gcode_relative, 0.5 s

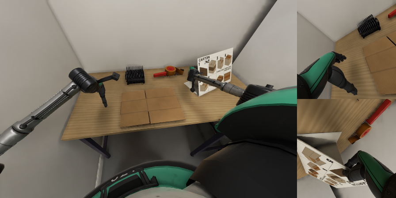R 535 -658 968, 4 -99 -12, 86 10 -50, 0, tips 15 39 124, 21 50 125, 5 51 124, -12 51 121, -27 50 109. L 506 47 1020, 0 0 -100, -100 0 0, 96, tips 15 12 123, 21 -106 124, 4 -106 125, -13 -107 122, -28 -104 102. Base. Camera 82 -30 1426, 60 -26 -76, -39 -92 1

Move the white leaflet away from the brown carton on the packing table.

T1 G91 G1 X12.6 Y-42.8 Z-0.1
T1 M100 (index) -0.2 1.2 0.7
